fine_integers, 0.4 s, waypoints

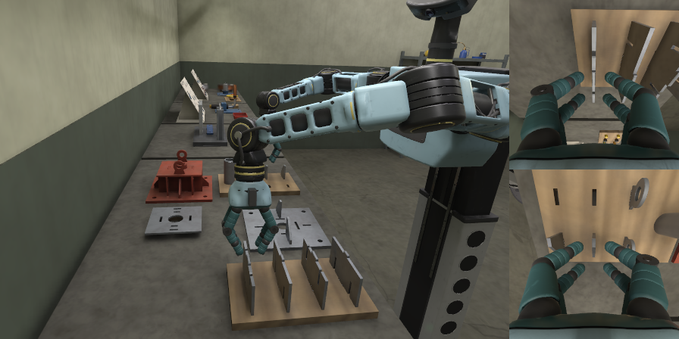R 431 -359 96, 0 13 -99, 100 2 0, 28, tips 19 -22 131, 19 22 131, -19 22 131, -19 -22 130. L 577 261 125, 0 21 -98, -100 0 0, 28, tips 19 22 131, 19 -22 131, -19 -22 131, -19 22 131. Base. Camera 659 820 498, -14 -93 -35, -99 14 3
43083,-35899,9606,-21393,-21748,-1387,2843,1856,-2217,13084,1857,2246,13071,-1857,2210,13099,-1857,-2206,13046,57706,26103,12501,-21058,21147,2197,2762,1857,2218,13125,1857,-2164,13119,-1857,-2167,13119,-1857,2162,13120,0,0,0

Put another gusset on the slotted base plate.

43099,-36185,9547,-21659,-21557,-1389,2847,1856,-2303,13076,1857,2222,13067,-1857,2219,13093,-1857,-2220,13032,57712,26121,12494,-21059,21147,2198,2851,1857,2238,13130,1857,-2252,13152,-1857,-2253,13152,-1857,2248,13152,8,18,-2
